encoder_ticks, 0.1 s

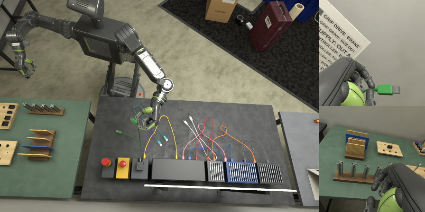R joints -47 74 67 129 91 -69 38, 361 -347 231, 4 38 -93, 100 -7 1, 4, tips 17 33 106, 18 61 108, 6 44 74, -10 40 66, -21 39 59. L joints 150 6 127 85 -67 -65 -22, 580 440 531, 70 -71 -12, -71 -70 -1, 0, tips 13 -39 106, 20 -51 108, 7 -45 63, -10 -43 56, -21 -41 51. Torso joints 408. Base. Camera 779 558 1258, -40 -6 -92, -28 96 6
1518,2893,2815,3515,3085,1262,2475,4,17,33,106,18,61,108,6,44,74,-10,40,66,-21,39,59,3755,2120,3493,3018,1291,1310,1799,0,13,-39,106,20,-51,108,7,-45,63,-10,-43,56,-21,-41,51,408,0,0,2048

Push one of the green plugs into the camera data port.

1518,2893,2814,3515,3085,1262,2475,4,17,33,106,18,61,108,6,44,74,-10,40,65,-21,39,59,3750,2124,3494,3010,1297,1316,1802,0,18,-48,102,21,-43,102,7,-45,63,-10,-43,57,-21,-41,50,408,0,0,2048
